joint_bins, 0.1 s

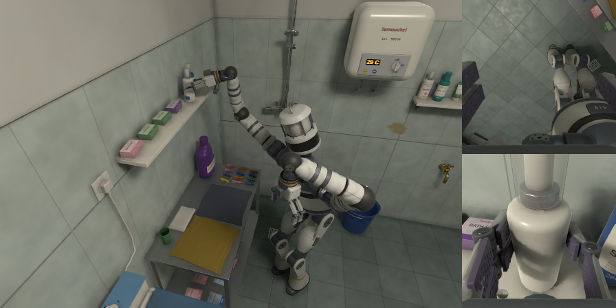R joints 162 57 112 69 -130 -97 16, 395 -540 1388, 84 -47 -26, -49 -87 0, 54. L joints 169 38 67 85 -45 -112 46, 340 220 1133, 0 0 -100, 0 -100 0, 120. Torso joints 403. Camera 829 726 1895, -38 -72 -59, -87 49 -3

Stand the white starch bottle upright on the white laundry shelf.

127 130 128 131 129 128 129 94 128 128 128 128 128 128 128 255 128
